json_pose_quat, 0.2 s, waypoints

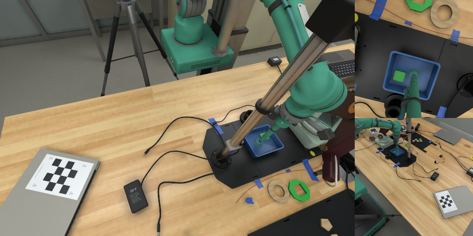R 16 671 7, 0 0 -100, 90 43 0, 40. Camera 422 807 594, -21 -49 -85, -95 32 5
{"arm": {"position": [0.016, 0.671, 0.007], "rotation": [0.001, -0.534, -0.845, -0.001], "gripper": 0.040}}

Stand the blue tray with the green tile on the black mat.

{"arm": {"position": [0.016, 0.671, 0.012]}}
